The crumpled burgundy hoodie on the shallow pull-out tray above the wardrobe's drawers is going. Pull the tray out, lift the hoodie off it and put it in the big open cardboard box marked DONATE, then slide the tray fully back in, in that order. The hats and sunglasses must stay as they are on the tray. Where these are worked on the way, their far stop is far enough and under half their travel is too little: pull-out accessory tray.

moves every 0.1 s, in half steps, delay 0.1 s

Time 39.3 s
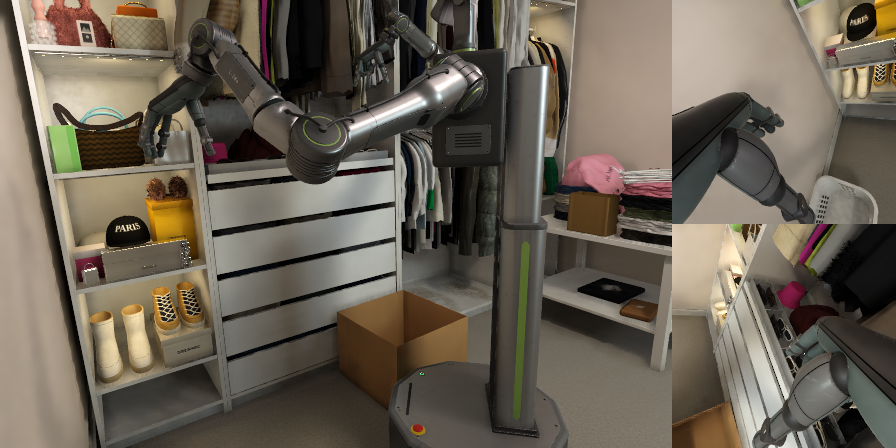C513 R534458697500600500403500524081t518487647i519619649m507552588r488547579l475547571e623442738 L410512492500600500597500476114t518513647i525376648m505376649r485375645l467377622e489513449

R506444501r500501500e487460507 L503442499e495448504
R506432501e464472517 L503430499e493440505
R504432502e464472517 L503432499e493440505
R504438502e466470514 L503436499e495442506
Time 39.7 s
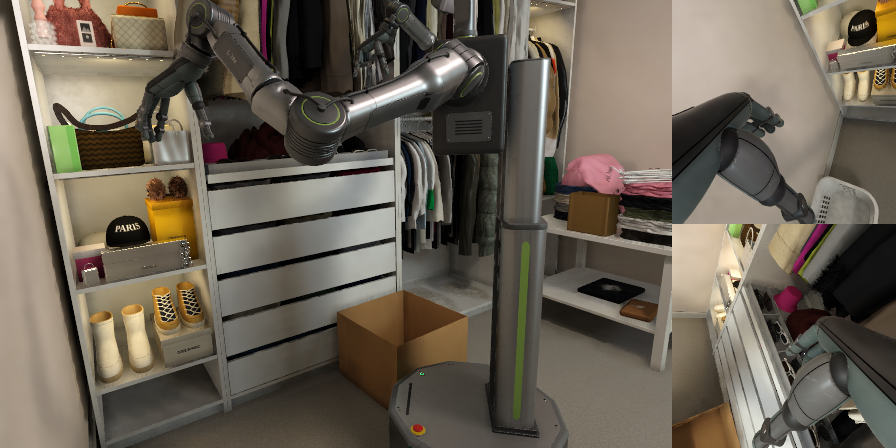C513 R534448697500600500403500524081t518487647i519619649m507552588r488548579l475547571e621434738 L410501492500600500597500476114t518513647i525376648m505376649r485375645l467377622e489504449

R504446502e491452504 L503442499e497446505
R505444498e491452504 L503442499e497446505
R505442498e488454505 L504440497e497446505
R505440498e486456506 L504440497e497446505
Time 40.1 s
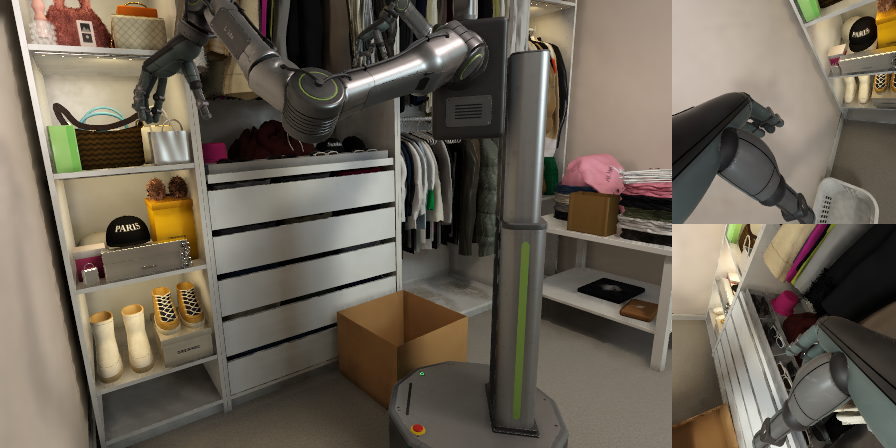C513 R534438697500600500403500524081t518487647i519619649m507552588r488548579l475547571e618426740 L410491492500600500597500476114t518513647i525376648m505376649r485375645l467377622e489493449

R504444502e499446502 L503442499e497446505
R504446502e508440497 L502444501e497448505
R504446500e505442498 L502444501e497448505
R505448498e517434493 L503448499e498450504
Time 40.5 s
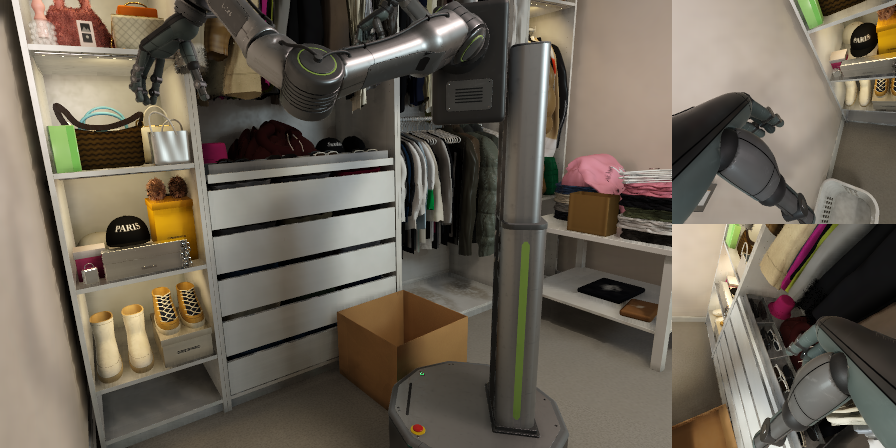C513 R534428697500600500403500524081t518487647i519619649m507552588r488548579l475547571e619416740 L410481492500600500597500476114t518513647i525376648m505376649r485375645l467377622e489483449

R504458500e526430489 L504458497e501458503
R504474500e521448490 L504472497e500474504
hold
R504496500
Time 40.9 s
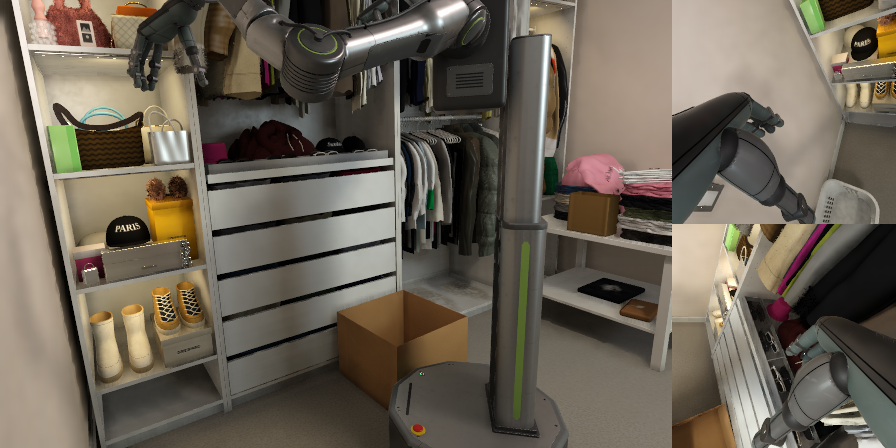C513 R534421697501600500403501524081t518487647i519619649m507552588r488548579l475547571e622404738 L410475491500600500597500476114t518513647i525376648m505376649r485375645l467377622e489475449

L502498501
hold
hold
hold
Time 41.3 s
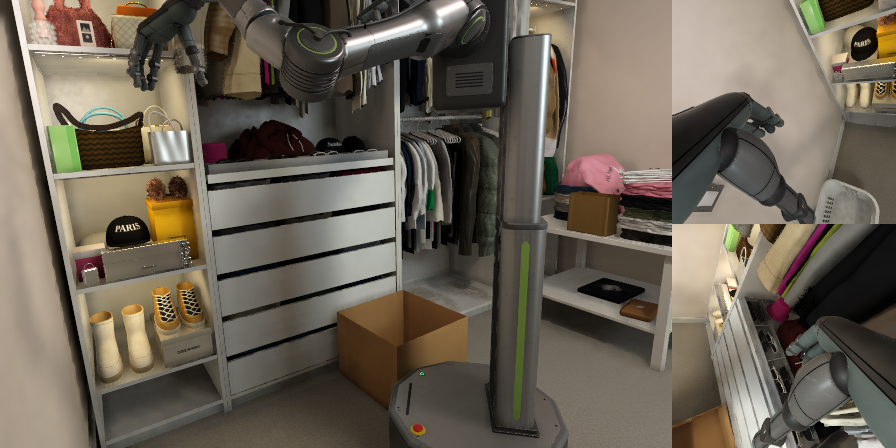C513 R534421697500600500403500524081t518487647i519619649m507552588r488548579l475547571e623404738 L410475492500600500597500476114t518513647i525376648m505376649r485375645l467377622e489475449

hold
hold
hold
hold
hold
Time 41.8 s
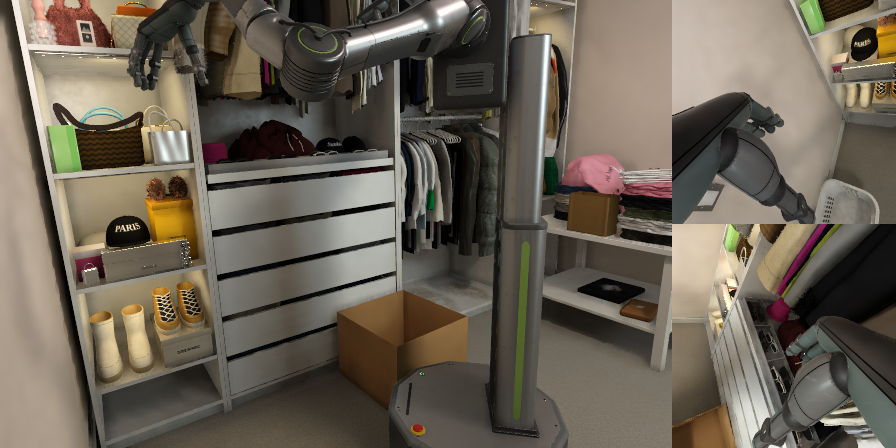C513 R534421697500600500403500524081t518487647i519619649m507552588r488548579l475547571e623404738 L410475491500600500597500476114t518513647i525376648m505376649r485375645l467377622e490475449

hold
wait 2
R497522501500492496500t500505501i499500500
R486548502500484491500t500509501i499496500
R471580503500474487500t500511501i500493500
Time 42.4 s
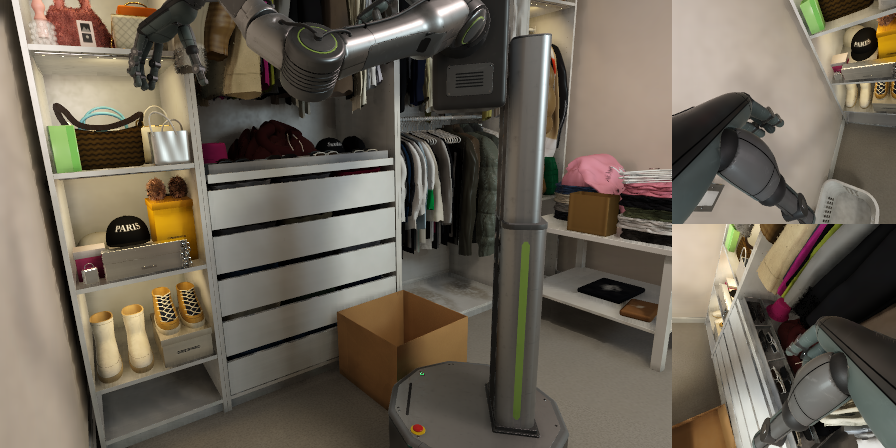C513 R534421697501600500403501523079t518488647i518619650m507552588r488548579l475547571e622404738 L410474492500600500597500476114t518513647i525376648m505376649r485375645l467377622e489475449

R463598506500470487500t500511500i500490499
R460612504500466487500t500511500i500491499
R461618502502466487500t500511500i500490500
R462622499503466490500t500511500i500490500
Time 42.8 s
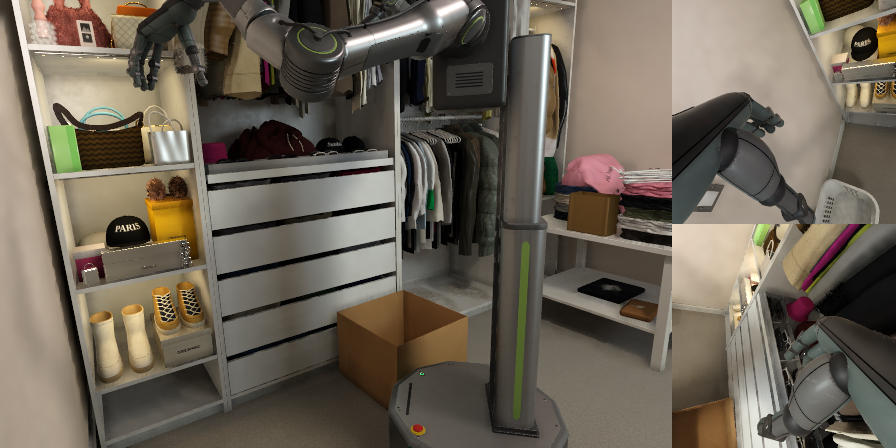C513 R528437698509600501401509506059t518503648i518607649m507552588r488548579l475547571e612416743 L410475492500600500597500476114t518513647i525376648m505376649r485375645l467377622e489475449

R462624500503468495500t500511500i500489500
R463624501503472499500t500503500i500496500r500500499
R466624505504474502500t500517498i501483498m500500497r500500497l500500498
R471624508504478506500t499500500i500498500m501500500r500500499l501500500
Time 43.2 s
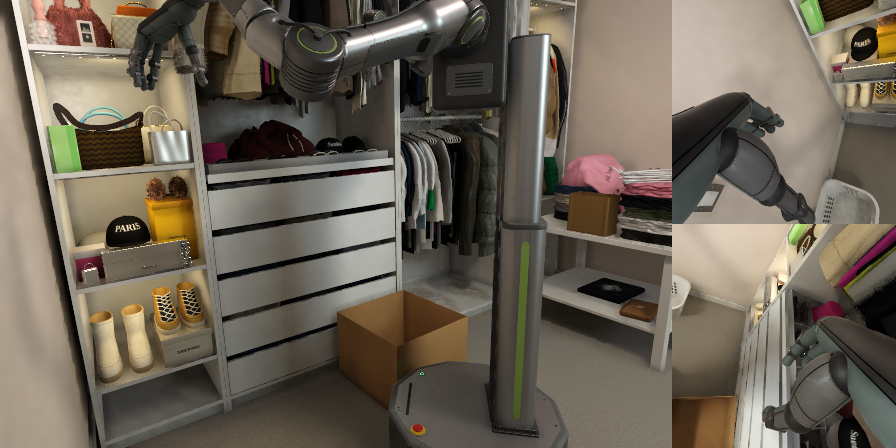C513 R520459698514599504402514486041t518515648i518596649m507552588r488548579l475547571e601438747 L410475492500600500597500476114t518513647i525376648m505376649r485375645l467377622e490475449

R474626511505480512500t500501500m500500501r500500501
R478626516506482519500l500500501 L503498499
R483626520506486523500
R486622527506488528500
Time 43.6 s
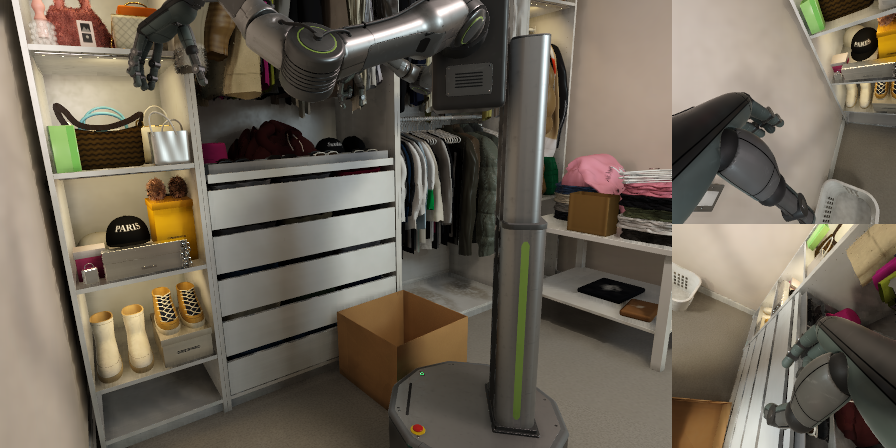C513 R514482700508599508404510474037t518518648i518593649m507552588r488548579l475547571e602456747 L410475492500600500597500476114t518513647i525376648m505376649r485375645l467377622e490475449

R488620532504492531500
R491612540504496536500
R491608547502500539500
R496598552500504540500
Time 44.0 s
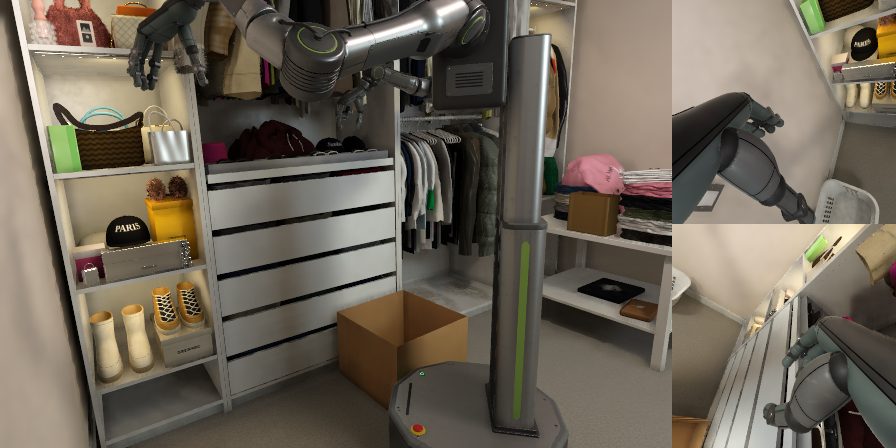C513 R511503706491599510405495468037t518518648i518594649m507552589r488548579l474547571e616468744 L410474492500600500597500476114t518513647i525376648m505376649r485375645l467377622e490475449

R501592555496506543500
R509580556495510545500
R517574558495510545500
R524564558493512544500
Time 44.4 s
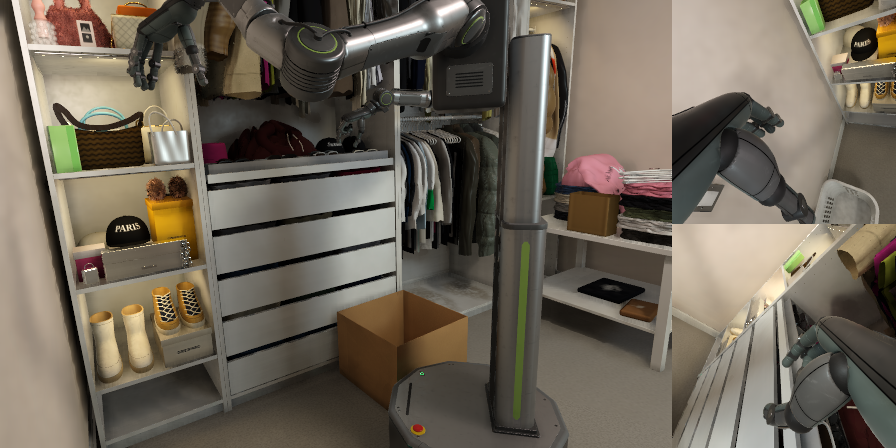C513 R509520715468594509408472471037t518518648i518594649m507552589r488548579l474547571e632476739 L410474492500600500597500476114t518513647i525376648m505376649r485375645l467377622e490475449

R530556556489514544500
R534546551487518543500
R538540549485518542500
R543536547484520539500
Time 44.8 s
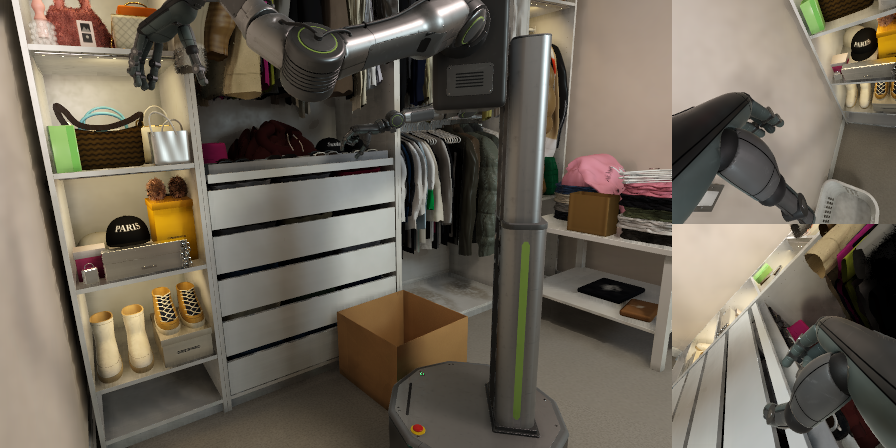C513 R512530725445583508417447481037t518518648i518594649m507552589r488548579l474547571e647484731 L410474492500600500597500476114t518513647i525376648m505376649r485375645l467377622e489475449

R545532548484522539500
R550528548487524538500
R552524547492524538500
R557522547496526538500
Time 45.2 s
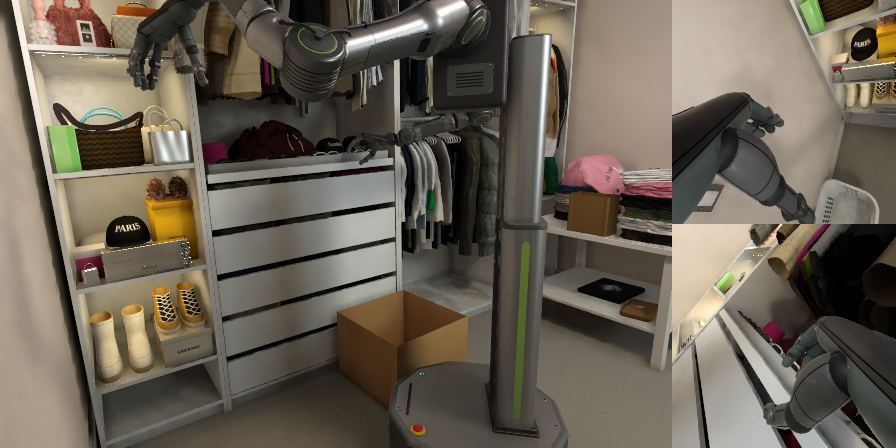C513 R519536733428569508430428496037t518518648i518594649m507552589r488548579l474547571e656493722 L410474492500600500597500476114t518513647i525376648m505376649r485375645l467377622e489475449

R559522546498526539500
R562522545500526538500
R563522544502526539500
R564520542505528539500
